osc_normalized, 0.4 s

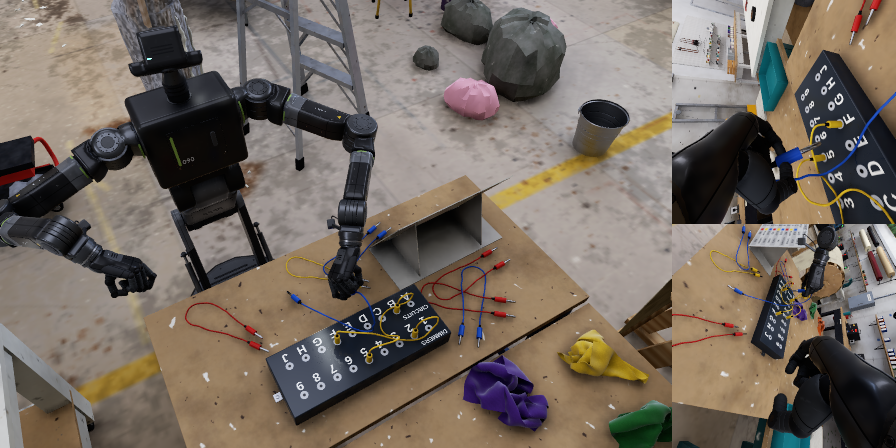R 436 -300 334, 41 -11 -91, 26 97 0, 17, tips 17 25 106, 17 69 107, 6 43 74, -10 40 66, -21 39 60. L 638 195 220, 58 17 -80, -28 96 0, 3, tips 18 -34 106, 18 -58 108, 6 -45 63, -10 -42 56, -22 -42 51. Base. Camera 1244 -154 1365, -57 29 -77, 48 88 -3

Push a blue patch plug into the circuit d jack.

[-0.001, 0.002, 0.001, 0.000, 0.000, 0.000, 0.65, 0.000, 0.000, 0.000, 0.000, 0.000, 0.000, 0.000, 0.000, 0.000, 0.000, 0.000, 0.000, 0.000, 0.000, 0.000, 0.236, 0.192, -0.475, 0.065, -0.214, -0.026, 1.00, 0.000, 0.000, 0.000, 0.000, 0.000, 0.000, 0.000, 0.000, 0.000, 0.000, 0.000, 0.000, 0.000, 0.000, 0.000, 0.000, 0.000, 0.000]
